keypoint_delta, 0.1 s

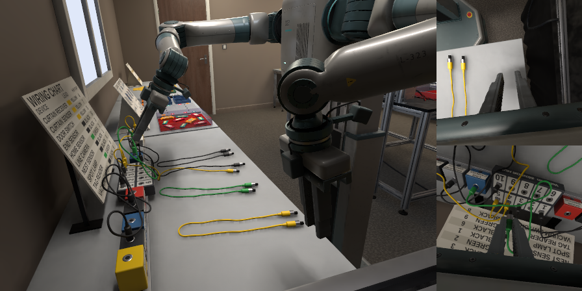R -280 266 812, -56 83 -5, 31 15 -94, 13. L 164 320 400, 16 99 5, 26 0 -96, 24. Base. Camera 447, -2 36 93, 100 6 0

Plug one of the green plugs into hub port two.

R491553452477478481465472503 L500500500 B500500500
